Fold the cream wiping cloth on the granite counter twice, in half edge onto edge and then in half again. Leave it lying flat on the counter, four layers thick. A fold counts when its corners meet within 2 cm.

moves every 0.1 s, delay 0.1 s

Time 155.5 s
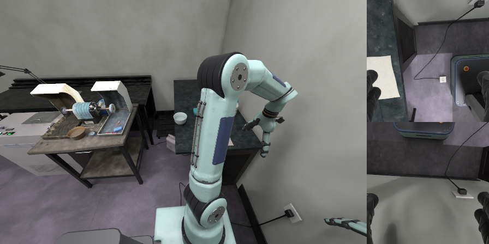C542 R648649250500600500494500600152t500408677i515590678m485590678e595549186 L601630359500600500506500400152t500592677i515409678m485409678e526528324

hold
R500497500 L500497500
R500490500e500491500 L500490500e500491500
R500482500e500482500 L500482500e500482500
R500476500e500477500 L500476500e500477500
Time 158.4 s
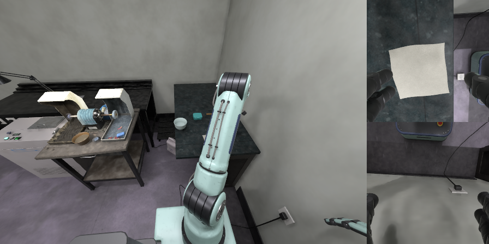C542 R648649250500600500494500600152t500408677i515590678m485590678e595549186 L587664417499600499506499400113t500569677i515434679m485434679e547551351

L495522518
L498512509
Li500498500m500498500
hold
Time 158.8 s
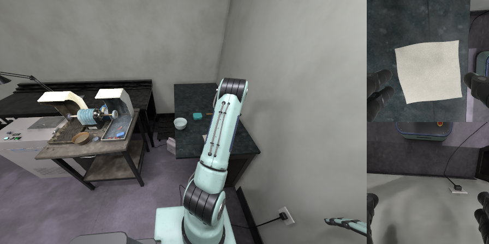C542 R648649250500600500494500600152t500408677i515590678m485590678e595549186 L586670422500600499506499400115t500569677i515432678m485432678e549555356

hold
hold
hold
L495506499501499500500t500495500i500504500m500504500
L490513499501498500500t500492500i500507500m500507500
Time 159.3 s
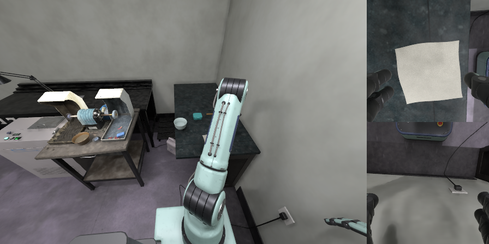C542 R648649250500600500494500600152t500408677i515590678m485590678e595549186 L586670422500600500506500400115t500570677i515432678m485432678e549555355

L484524499500498500500t500489500i500510500m500510500
L481533499500498500500t500491500i500511500m500511500
L481538499501498500500t500494500i500505500m500505500
L485539499501498500500t500496500i500505500m500505500
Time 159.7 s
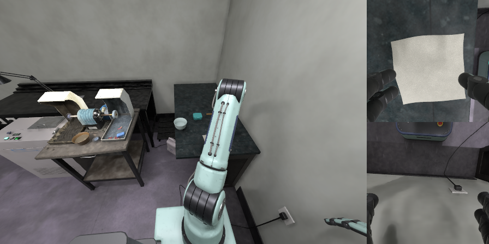C542 R648649250500600500494500600152t500408677i515590678m485590678e595549186 L578684422500600501509501400092t500558677i515444678m485444678e548559359

L489540499501498500500t500501500i500505500m500505500
L493539500501498499500t500505500i500501500m500501500
L496532500t500502500i500501500m500501500
L498522500t500497500
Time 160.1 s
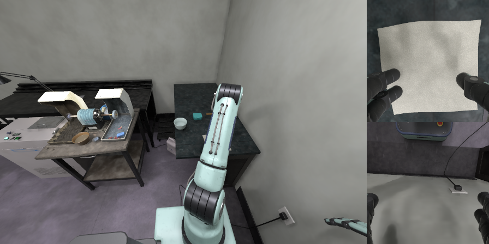C542 R648649250500600500494500600152t500408677i515590678m485590678e595549186 L575699422500600501512501401091t500559677i515446678m485446678e550567364

L500511500t500489500i500508500m500508500
Lt500499500i500501500m500501500
Lt500499500
L500499499t500502500i500496500m500496500
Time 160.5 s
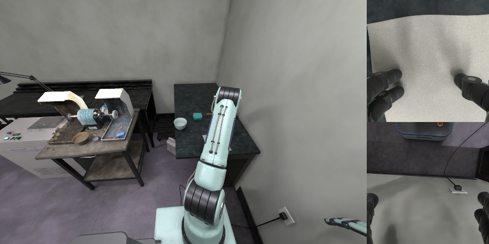C542 R648649250500600500494500600152t500408677i515590678m485590678e595549186 L575703422500600502512502401082t500554677i515450678m485450678e551568365

hold
Li500499500m500499500
L500501500
L500503500
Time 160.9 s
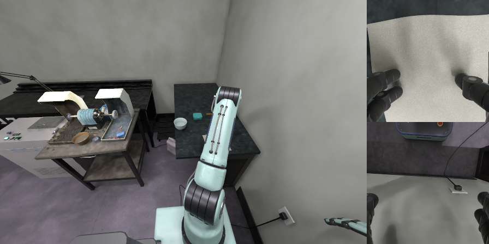C542 R648649250500600500494500600152t500408677i515590678m485590678e595549186 L575703422500600502512502401086t500555677i515447678m485447678e551568365

L500505500
L500506500
L500500500
hold
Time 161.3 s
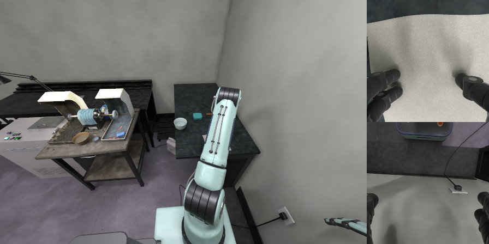C542 R648649250500600500494500600152t500408677i515590678m485590678e595549186 L575704422500600501512501401086t500555677i515447678m485447678e551569366

hold
hold
hold
hold
L500500498
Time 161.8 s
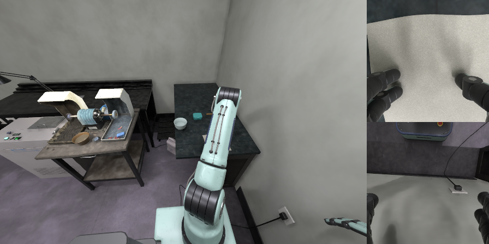C542 R648649250500600500494500600152t500408677i515590678m485590678e595549186 L575704422500600501512501401086t500555677i515447678m485447678e551569366

L500501492
L500501486500501500500
L500501483500502500500
L501502482500502501500
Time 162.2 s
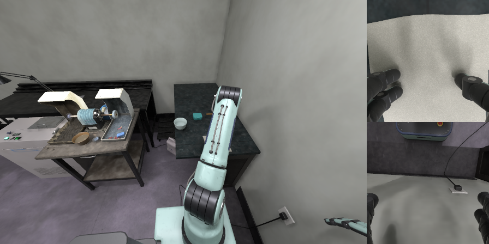C542 R648649250500600500494500600152t500408677i515590678m485590678e595549186 L575704416500600501510501401085t500554677i515447678m485447678e551566364

L501502482500502501500
L501502483500502500500t500501500
L500501489501502500500
Lt500502500
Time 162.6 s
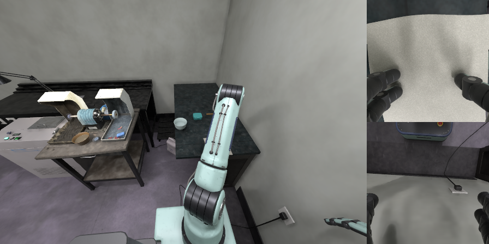C542 R648649250500600500494500600152t500408677i515590678m485590678e595549186 L575704411500600501508501400085t500554677i515447678m485447678e551564362

hold
hold
L502488492504501500500
L504477484508502500500
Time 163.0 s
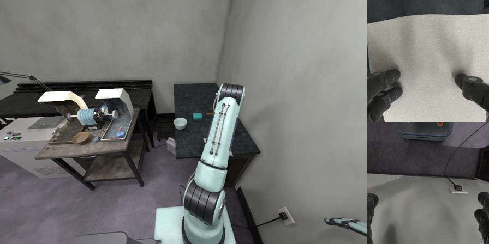C542 R648649250500600500494500600152t500408677i515590678m485590678e595549185 L575703409500600503507503400086t500555677i515447678m485447678e551561359

L504479480509501501500
L503491480508500501500t500499500
L502498482507500501500
L501498481507500501500
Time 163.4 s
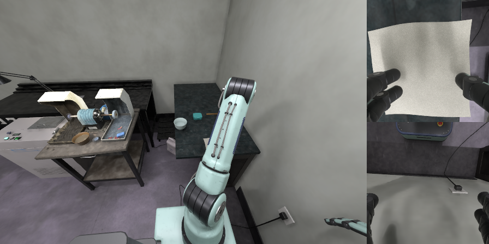C542 R648649250500600500494500600152t500408677i515590678m485590678e595549186 L576697401500599515506515401086t500555677i515447678m485447678e555552349

L501497480507500501500
L502501481507500501500
L502506483507500501500
L501508484508500501500
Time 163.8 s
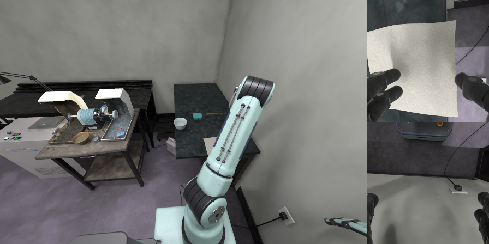C542 R648649250500600500494500600152t500408677i515590678m485590678e595549186 L577698393499596527506527404086t500555677i515447678m485447678e565550340

L501508484508500501500
L502510486509500501500
L501517490510500501500
L501523492511500501500
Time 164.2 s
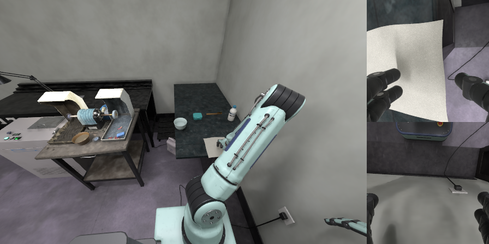C542 R648649250500600500494500600152t500408677i515590678m485590678e595549186 L577702388498593538505538408086t500555677i515447678m485447678e583556328

L500522497512500501500e548539476
L499518504512500501500e540538480
L498511510511500501500e529531486
L499503516508500501500e516520493
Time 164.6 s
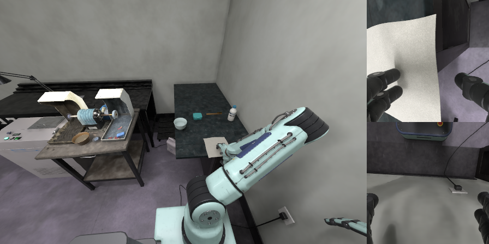C542 R648649250500600500494500600152t500408677i515590678m485590678e595549186 L577710390497585552505553415086t500555677i515447678m485447678e600571320

L499498515505500501500e506509498
L499498508502500500500e502504500
hold
hold
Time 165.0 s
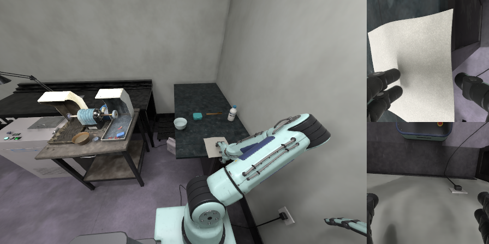C542 R648649250500600500494500600152t500408677i515590678m485590678e595549186 L577709394497583556505556417086t500555677i515447678m485447678e602574319

L500500499
hold
Lt500498500i500502500m500502500
L500496500t500495500i500505500m500505500
L499492500
L499492498t500495500i500505500m500505500
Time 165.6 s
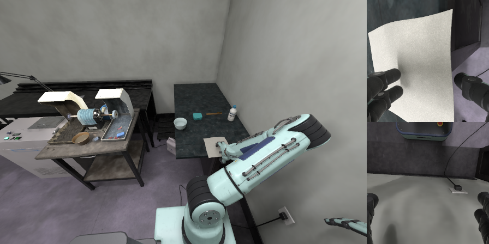C542 R648649250500600500494500600152t500408677i515590678m485590678e595549186 L577708394497583556505556417080t500552677i515449678m485449678e601572319

L499493497t500495500i500505500m500505500
L500494497t500495500i500505500m500505500
L500494497t500495500i500505500m500505500
L500495497t500495500i500505500m500505500
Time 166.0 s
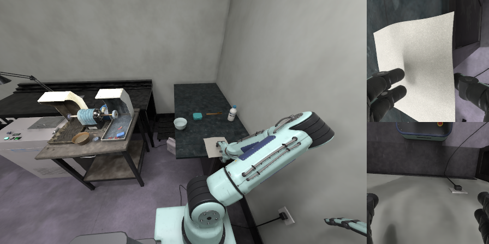C542 R648649250500600500494500600152t500408677i515590678m485590678e595549186 L576705393497583556505556417069t500546677i515455678m485455678e600569317

L501496497t500495500i500505500m500505500
L501496498t500495500i500505500m500505500
L500496499t500495500i500505500m500505500
L500497499t500495500i500505500m500505500
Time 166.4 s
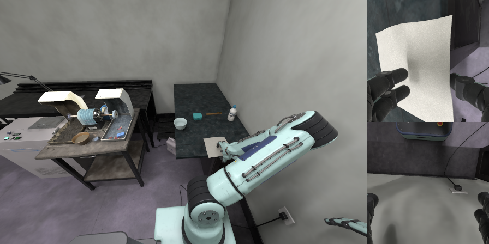C542 R648649250500600500494500600152t500408677i515590678m485590678e595549186 L577703392497583556505556417058t500541677i515460678m485460678e599567316

L500497498t500495500i500505500m500505500
L500498497t500495500i500505500m500505500
L500499497t500495500i500505500m500505500
L500500497t500495500i500505500m500505500
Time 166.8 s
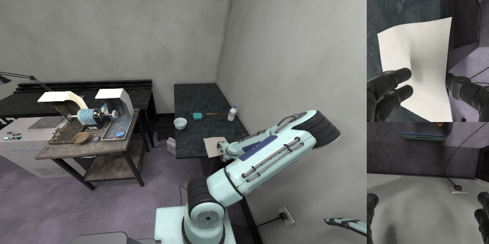C542 R648649250500600500494500600152t500408677i515590678m485590678e595549186 L577702391497583556505556417046t500535677i515466678m485466678e599567315

L500500497t500495500i500505500m500505500
L500501497t500495500i500505500m500505500
L500502497t500495500i500505500m500505500
L500502497t500495500i500505500m500505500
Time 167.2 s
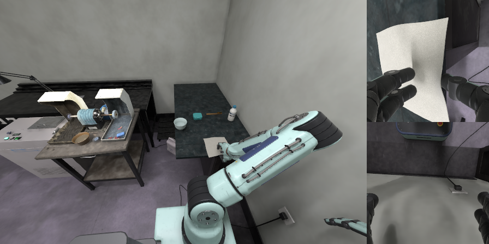C542 R648649250500600500494500600152t500408677i515590678m485590678e595549186 L577703390497583556505556417034t500529677i515472678m485472678e600567314

L500502497t500495500i500505500m500505500
L500502497t500495500i500505500m500505500
L501502497t500495500i500505500m500505500
L501502497t500495500i500505500m500505500
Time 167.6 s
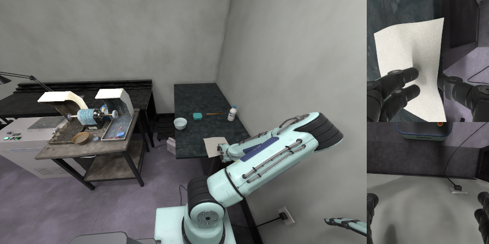C542 R648649250500600500494500600152t500408677i515590678m485590678e595549186 L577704388497583556505556417021t500522677i515478678m485478678e601568313

L500502497t500495500i500505500m500505500
L500501497t500495500i500505500m500505500
L500501497t500495500i500505500m500505500
L500502496t500495500i500505500m500505500
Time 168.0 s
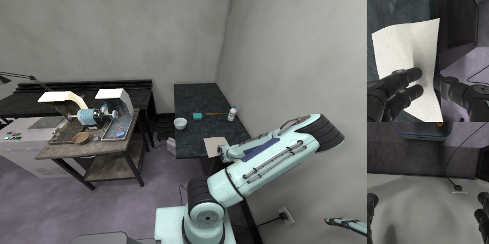C542 R648649250500600500494500600152t500408677i515590678m485590678e595549186 L577704387497583556505556417011t500516677i515483678m485483678e601569313

L500502497t500495500i500505500m500505500
L500501498t500495500i500505500m500505500
Lt500495500i500505500m500505500
Lt500495500i500506500m500505500
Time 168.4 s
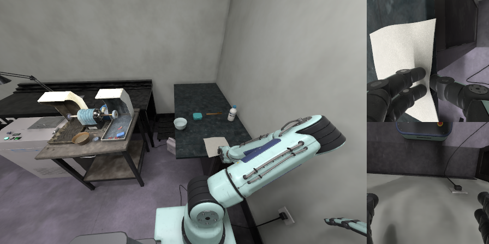C542 R648649250500600500494500600152t500408677i515590678m485590678e595549186 L577705386497583556505556417000t500511677i515488679m485489678e602569312

L500500500498500500500t500494500m500505500
L500498504493500500500t500494499i500502499m500506500e483485517
L499496508487498499500t500496498i500505498m500502499e465473534
L499494512485498499500t500492496i500508497m500505498e451467544
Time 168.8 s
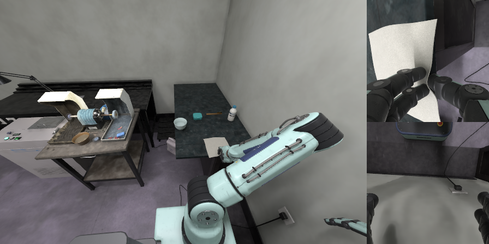C542 R648649250500600500494500600152t500408677i515590678m485590678e595549186 L577704387497586551505551414000t500509678i515489679m485493679e595563319

L498491514485498499500t500490495i500510497m500506497e444470547
L498490514485498499500
L498490516487498499500t500490496i500505498m500504498
L499492514488498499500t500491496m500504498
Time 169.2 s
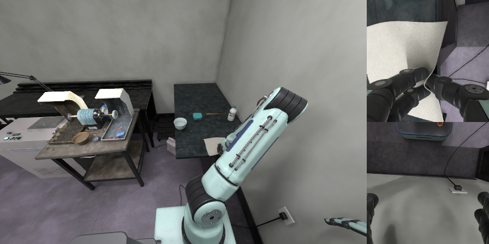C542 R648649250500600500494500600152t500408677i515590678m485590678e595549186 L576701392496595531509531405000t500509678i515492678m485494678e573553337

L499492512488498498500t500490496i500506498m500505498
L499492512487498498500t500489496i500507498e462499527
L499492514487498498500t500489495i500508497m500506497e472504523
L500493514486498498500i500508497
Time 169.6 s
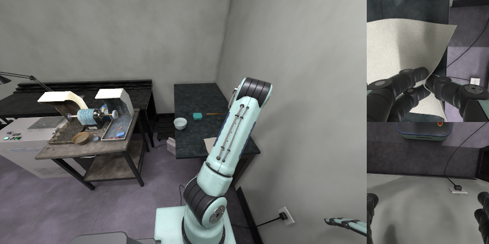C542 R648649250500600500494500600152t500408677i515590678m485590678e595549186 L576698397497599514512514402000t500508678i515492679m485494678e559553348

L499493516484498498500
L498493518482497498500
L498494520481497498500
L498495519481497498500
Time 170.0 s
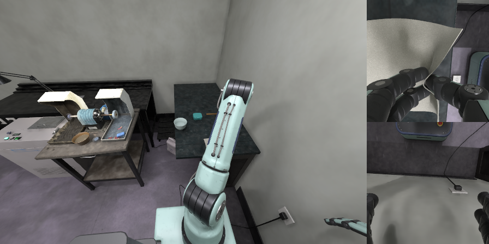C542 R648649250500600500494500600152t500408677i515590678m485590678e595549186 L576695403499599490516490402000t500508677i515492679m485494678e552560359

L498497516482497498500
L499498512485498498500
L499500506491499499500
hold
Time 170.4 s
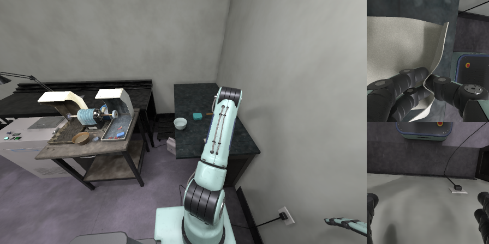C542 R648649250500600500494500600152t500408677i515590678m485590678e595549186 L575693409502594467518467407000t500508677i515492679m485494678e551572367

hold
hold
hold
hold
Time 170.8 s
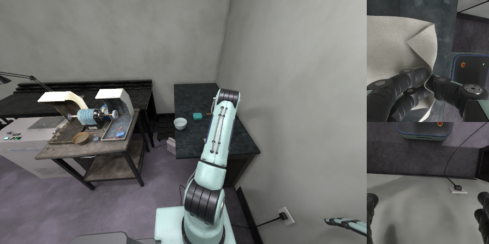C542 R648649250500600500494500600152t500408677i515590678m485590678e595549186 L575694409502594466519466408000t500508677i515492679m485494678e551572367

hold
hold
hold
hold
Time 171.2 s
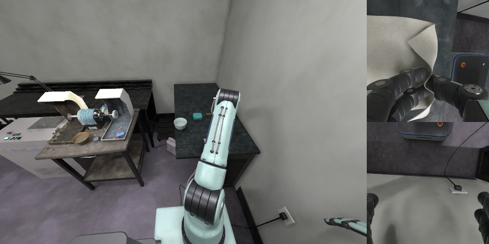C542 R648649250500600500494500600152t500408677i515590678m485590678e595549186 L575694409502594466519466408000t500508677i515492679m485494678e551572367

hold
hold
hold
hold
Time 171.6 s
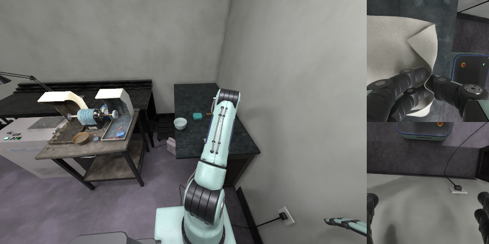C542 R648649250500600500494500600152t500408677i515590678m485590678e595549186 L575694409502594466519466408000t500508677i515492679m485494678e551572367

hold
hold
hold
hold
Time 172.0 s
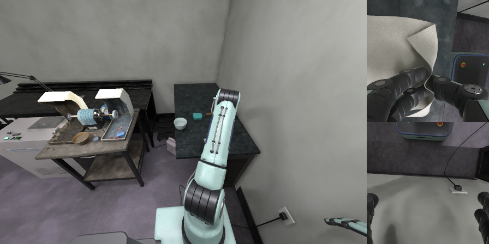C542 R648649250500600500494500600152t500408677i515590678m485590678e595549186 L575694409502594466519466408000t500508677i515492679m485494678e551572367

hold
hold
hold
hold
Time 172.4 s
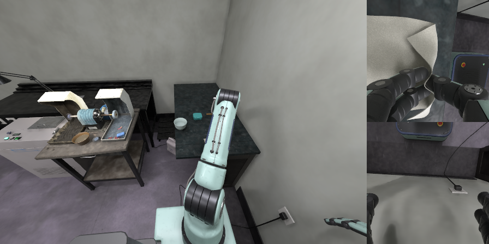C542 R648649250500600500494500600152t500408677i515590678m485590678e595549186 L575694409502594466519466408000t500508677i515492679m485494678e551572367

hold
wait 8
L500496506499501499500
L500493513498503499500
L499494521498503499500
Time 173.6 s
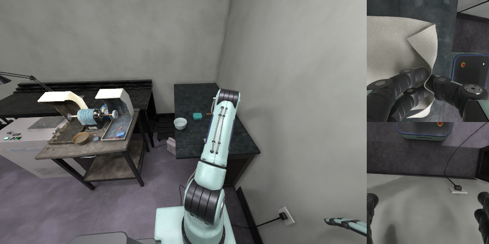C542 R648649250500600500494500600152t500408677i515590678m485590678e595549186 L575693411502594465517465408000t500508677i515492679m485494678e551574369

L500498526498503498500
L500504527498504498500
L500510526498504498500
L500516523498503498500
